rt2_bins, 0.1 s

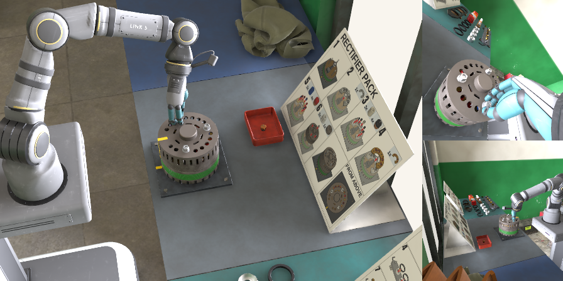R 433 47 132, 0 0 -100, -46 -89 0, 10, tips 13 27 104, 20 50 106, 6 50 106. Base. Camera 315 -1001 1279, 12 64 -76, 98 -21 -2

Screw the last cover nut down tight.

0 128 128 128 128 128 128 255 129 132 126 128 126 127 128 126 127 128 128 128
